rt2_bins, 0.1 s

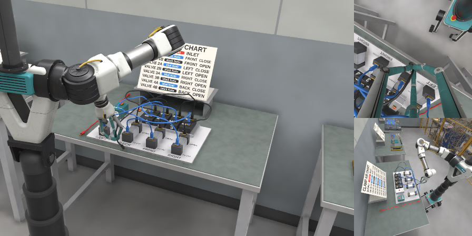R 355 -187 934, 25 -18 -95, 18 97 -14, 1, tips 0 -6 200, 5 2 200, -7 7 200. Base. Camera -938 -674 1803, 86 14 -48, 19 -98 5

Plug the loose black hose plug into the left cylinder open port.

0 128 128 127 128 128 128 180 128 128 128 128 128 128 128 128 128 128 128 128
